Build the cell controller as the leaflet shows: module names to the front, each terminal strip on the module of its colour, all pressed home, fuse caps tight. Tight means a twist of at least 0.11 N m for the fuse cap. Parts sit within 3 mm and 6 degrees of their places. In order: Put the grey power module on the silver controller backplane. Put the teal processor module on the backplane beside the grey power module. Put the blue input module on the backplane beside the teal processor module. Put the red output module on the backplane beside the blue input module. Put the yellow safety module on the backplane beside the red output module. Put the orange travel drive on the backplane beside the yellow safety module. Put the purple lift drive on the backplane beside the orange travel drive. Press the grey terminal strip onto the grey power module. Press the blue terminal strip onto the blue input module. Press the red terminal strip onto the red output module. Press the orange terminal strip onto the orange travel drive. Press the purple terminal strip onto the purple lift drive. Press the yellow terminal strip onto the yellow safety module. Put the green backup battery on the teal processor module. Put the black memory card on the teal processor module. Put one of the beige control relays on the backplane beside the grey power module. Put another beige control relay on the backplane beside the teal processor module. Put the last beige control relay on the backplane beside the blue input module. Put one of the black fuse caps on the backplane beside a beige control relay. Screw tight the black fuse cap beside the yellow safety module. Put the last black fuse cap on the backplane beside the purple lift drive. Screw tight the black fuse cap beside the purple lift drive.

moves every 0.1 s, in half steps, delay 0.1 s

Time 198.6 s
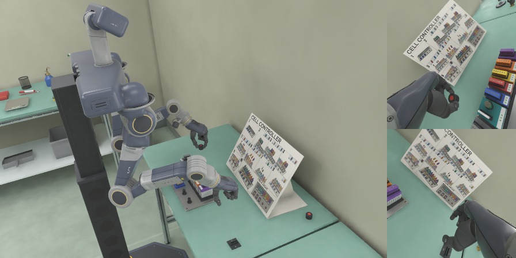C529 R511711484500600500589500546026t515519624i515575626m506543574r490540566l479539560e419687478 L487711582501600502402501519009t515470624i515436625m506455563r490457556l478458551e392691577

L452506401500518500500
L452514401500518500500t501485496i503515496e445480476
L450524402500520500500t501487496i502513496
L451534407499520498500t500492498i501508498
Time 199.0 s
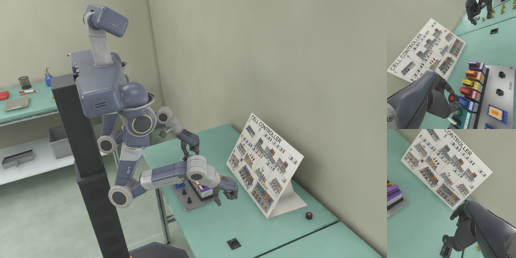C529 R511711484500600500589500546026t515519624i515575626m506543574r490540566l479539560e419687478 L475713557501600502406501534009t515470624i516436626m506455563r490457556l478458551e377686571

L455550416497518500500
L462564428498514501500
L474566447500508500500m500500501
L485560469
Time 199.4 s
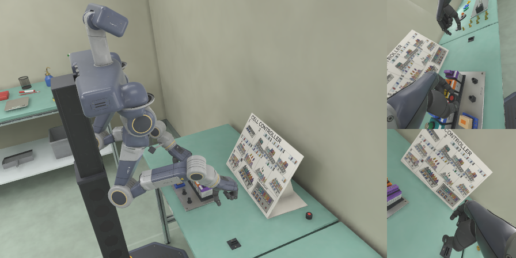C529 R511711484500600500589500546026t515519624i515575626m506543574r490540566l479539560e419687478 L467724540501600502411500545010t515471624i515436626m506455563r490457556l478458551e369682570

L493542488t501490497i502510497
L498518497t500492498i501508498
hold
L498500501
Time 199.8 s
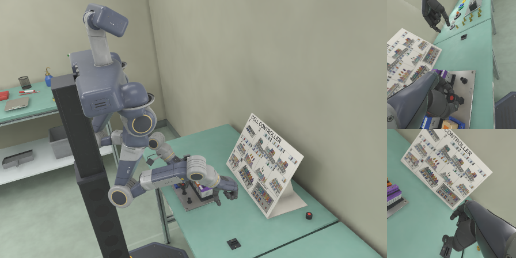C529 R511711484500600500589500546026t515519624i515575626m506543574r490540566l479539560e419687478 L466732537502600502411501546010t515470624i515436626m506455563r490457556l478458551e368682570

Ll501501501
Lr500500501
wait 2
L502504499
L503506498
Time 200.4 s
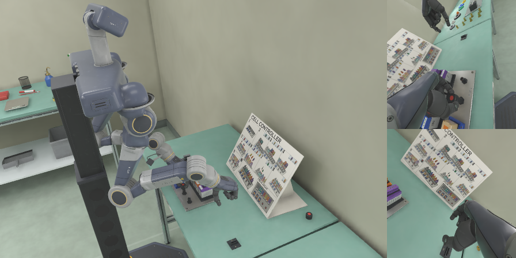C529 R511711484500600500589500546026t515519624i515575626m506543574r490540566l479539560e419687478 L466732537502600501411501546010t515470624i515436626m506455563r490457557l479459552e368682570

L502504499
hold
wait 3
L500504500
L500508500
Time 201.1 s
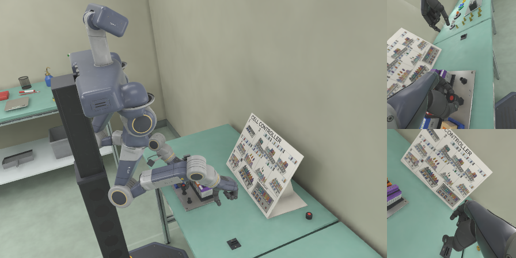C529 R511711484500600500589500546026t515519624i515575626m506543574r490540566l479539560e419687478 L466733537502600501411501546010t515470624i515436626m506455563r490457557l479459552e368682570

L501510502
L500510503
L498506501
Lt501490498i502510497r500500499
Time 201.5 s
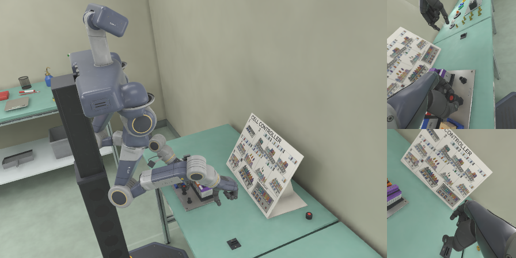C529 R511711484500600500589500546026t515519624i515575626m506543574r490540566l479539560e419687478 L466734537502600501411501546010t515470624i515436626m506455563r490457557l479459552e369682570

Lt501488497i502510497l500500499
Lt501486496i502510497m500500499
Lt501490498m500500501r500500501l500500501
Lt500501500i500499500m500500502r500500502
Lt500505500i500495500m500500503r500501503l501501503
Li499495500m500500503
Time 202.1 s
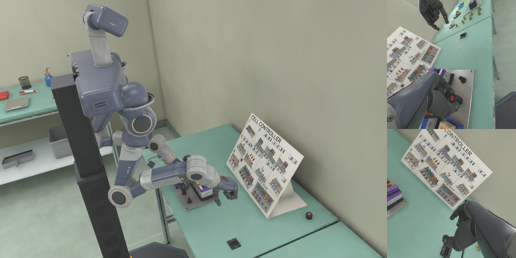C529 R511711484500600500589500546026t515519624i515575626m506543574r490540566l479539560e419687478 L466735537502600501411501546012t516473625i516436625m507455565r490458558l478459552e369682570

Lt501503500i499497500r500500502
Lm500500502l500500502
Lm500500502r500500502
Lt501497500i500503500
Lt501491499i501509499
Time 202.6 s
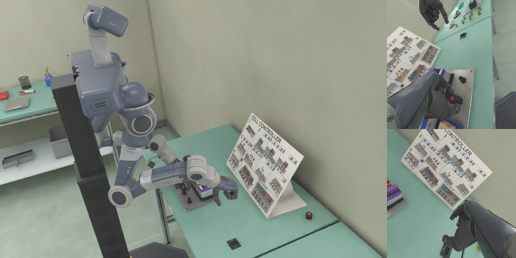C529 R511711484500600500589500546026t515519624i515575626m506543574r490540566l479539560e419687478 L466735537502600501411501546018t516477625i515432625m507456568r490458561l479460555e369682570

Lt501486498i502514498m500500501
Lt497487497i502513497r500500501l501500501
Lt497488497m500500501
Lt496487497i502512496
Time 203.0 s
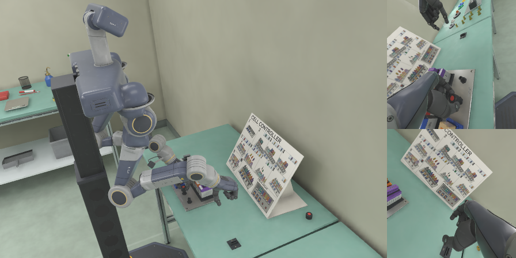C529 R511711484500600500589500546026t515519624i515575626m506543574r490540566l479539560e419687478 L466735537502600501411501546011t516472625i516438625m507456569r490458562l479460556e369682570

Li503512496
Lt496486497i504512496
Lt496485497i505513496m500500501
Lt497484497i504513496
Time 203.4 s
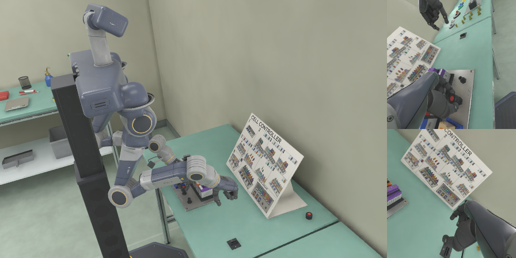C529 R511711484500600500589500546026t515519624i515575626m506543574r490540566l479539560e419687478 L466735537502600501411501546010t511472625i520439625m507456570r490458562l479460557e369682570

Lt498483498i502513497
Lt500483498i500513497
Lt496495499i504502500
Lt496498499i505499500
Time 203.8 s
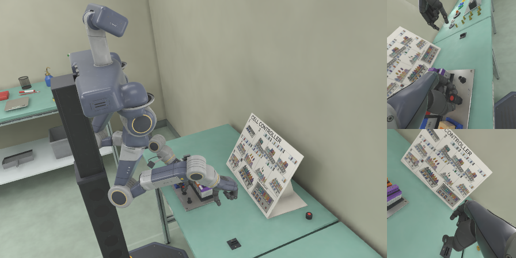C529 R511711484500600500589500546026t515519624i515575626m506543574r490540566l479539560e419687478 L466735537502600501411501546004t503469625i527444625m507456570r490458562l479460557e368682570

Lt495500500i505496500
Lt498501500i502495500
Lt505505500i496493500
Lt512507500i488492500
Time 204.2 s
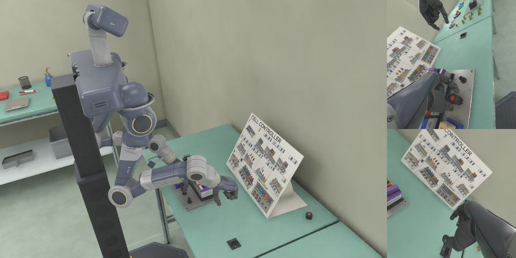C529 R511711484500600500589500546026t515519624i515575626m506543574r490540566l479539560e419687478 L466735537502600502411501546006t499469625i531441625m507456570r490458562l479460557e369682570

Lt516507500i485494500
Lt512502499i489498500
Lt506495499i495505499
Lt502489498i500512498
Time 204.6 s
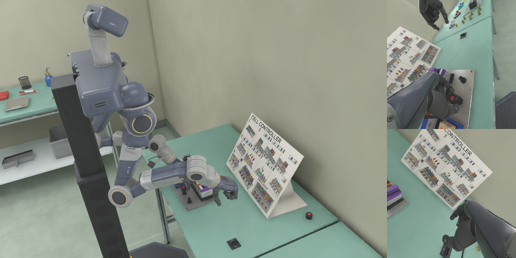C529 R511711484500600500589500546026t515519624i515575626m506543574r490540566l479539560e419687478 L466735537502600501411501546016t516475625i515433625m507456570r490458562l479460557e369682570

Lt501486497i502514497
Lt498488497i502512497
Lt497488497
Lt497487497i503512496
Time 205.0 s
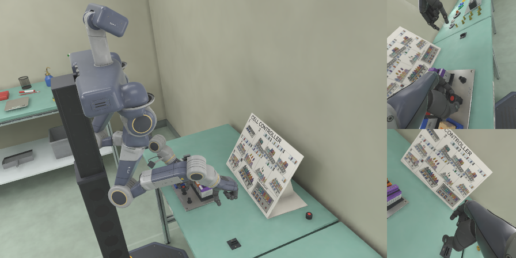C529 R511711484500600500589500546026t515519624i515575626m506543574r490540566l479539560e419687478 L466735537502600501411501546010t516472625i516438625m507456570r490458562l479460557e369682570

Lt496486497i504512496
Lt496485497i505512496
Lt496484498i504513497
L500500500t498484498i503513497
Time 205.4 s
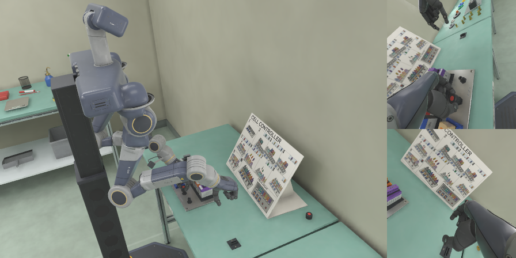C529 R511711484500600500589500546026t515519624i515575626m506543574r490540566l479539560e419687478 L466735537502600501411501546009t510471625i521439625m507456570r490458562l479460557e369682570

Lt499483498i501513497
Li500512496
Lt497496499i504500500
Lt496500499i505497500
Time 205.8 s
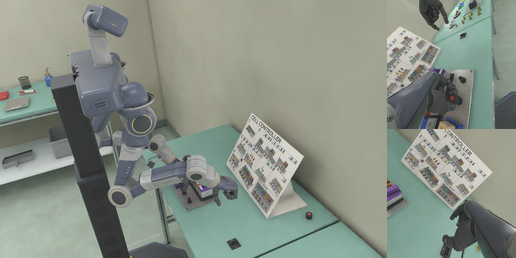C529 R511711484500600500589500546026t515519624i515575626m506543574r490540566l479539560e418687478 L466735537502600502411501546003t502468625i527445625m507456570r490458562l479460557e368682570

Li504495500
Lt501504500i499493500
Lt509507500i492492500
L498500501t515508500i486493500
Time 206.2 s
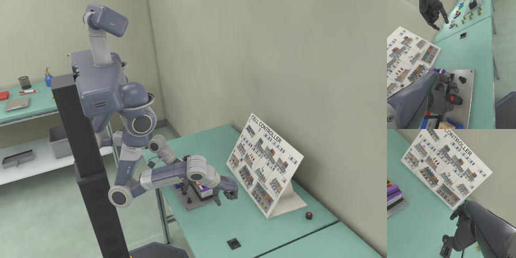C529 R511711484500600500589500546026t515519624i515575626m506543574r490540566l479539560e419687478 L466735537502600501411501546009t501470625i529438625m507456570r490458562l479460557e369682570

Lt515505500i487496500
Lt509498500i493502500
Lt503491499i498509499
Lt501486497i501514497
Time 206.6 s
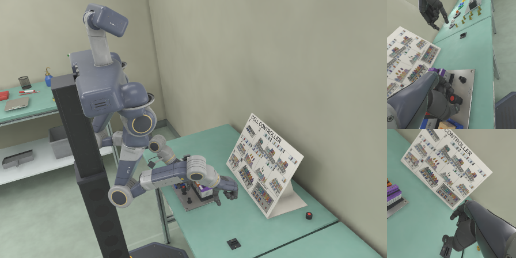C529 R511711484500600500589500546026t515519624i515575626m506543574r490540566l479539560e419687478 L466735537502600501411501546015t516474625i516434625m507456570r490458562l479460557e369682570

Lt498487497i502513497
Lt497488497
Lt497488497i503511497
Lt496487497i503511496
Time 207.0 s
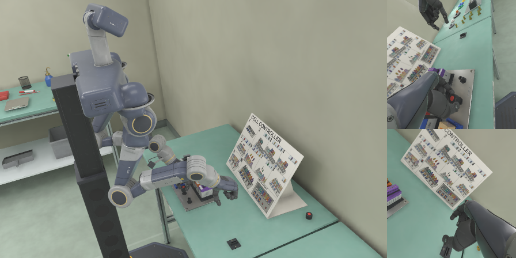C529 R511711484500600500589500546026t515519624i515575626m506543574r490540566l479539560e419687478 L466735537502600501411501546011t515472625i516438625m507456570r490458562l479460557e369682570

Lt496486497i504512496
Lt496484497i504512496
Lt497483498i503513497
Lt499483498i502513497
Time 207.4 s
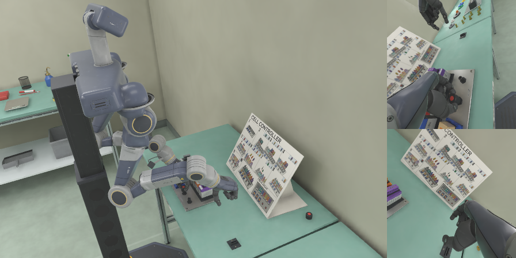C529 R511711484500600500589500546026t515519624i515575626m506543574r490540566l479539560e419687478 L466735537502600501411501546008t508471625i523440625m507456570r490458562l479460557e369682570

Lt501483498
Lt496495499i503501500
Lt495498499i504498500
Lt495500499i505497500
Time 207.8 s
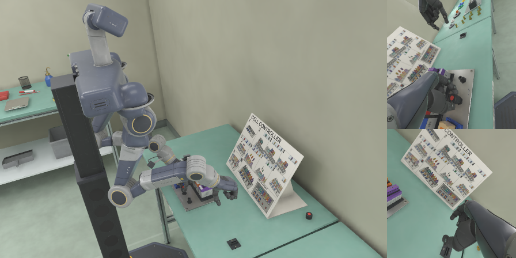C529 R511711484500600500589500546026t515519624i515575626m506543574r490540566l479539560e418687478 L466735537502600501411501546004t502469625i528443625m507456570r490458562l479460557e369682570

Lt499502500i502495500
Lt506506500i495493500
Lt513508500i487492500
Lt516506500i485494500
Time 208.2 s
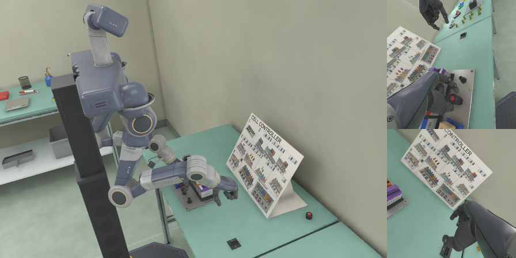C529 R511711484500600500589500546026t515519624i515575626m506543574r490540566l479539560e419687478 L466735537502600501411501546011t503472625i527437625m507456570r490458562l479460557e369682570

Lt511501500i490499500
Lt506494499i497507499
Lt502487498i501513498
Lt501486497i502514497
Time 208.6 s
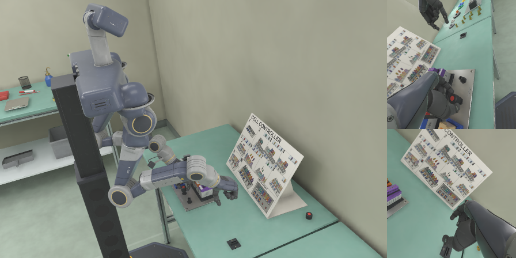C529 R511711484500600500589500546026t515519624i515575626m506543574r490540566l479539560e419687478 L466735537502600501411501546012t516473625i516436625m507456570r490458562l479460557e369682570

Lt498488497
Lt497488497
Lt496487497i503512496
Lt496486497i504512496
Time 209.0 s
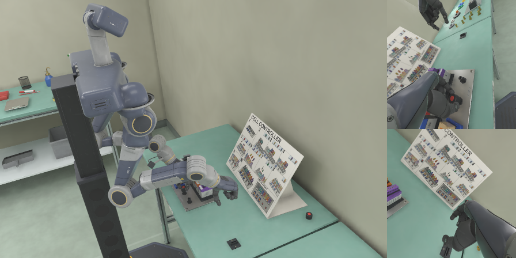C529 R511711484500600500589500546026t515519624i515575626m506543574r490540566l479539560e419687478 L466735537502600501411501546011t514472625i516438625m507456570r490458562l479460557e369682570

Lt496485497i505513496
Lt496484497i504513496
Lt498483497i503513496
L500500500t500483498i501513497
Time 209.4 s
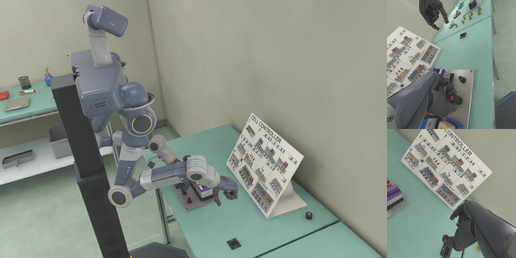C529 R511711484500600500589500546026t515519624i515575626m506543574r490540566l479539560e419687478 L466735537502600501411501546007t506470625i525442625m507456570r490458562l479460557e369682570

Lt502484498i499512497
Lt496497500i503499501
Lt495500499i505496500
Lt497501499i504495500
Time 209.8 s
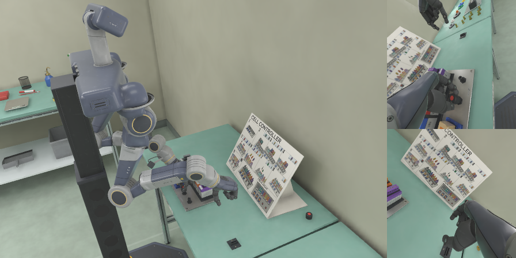C529 R511711484500600500589500546026t515519624i515575626m506543574r490540566l479539560e418687478 L466735537502600502411501546004t500468625i529443625m507456570r490458562l479460557e369682570

Lt503504500i498493500
Lt510508500i490492500
Lt515507500i485493500
Lt514503500i488497500
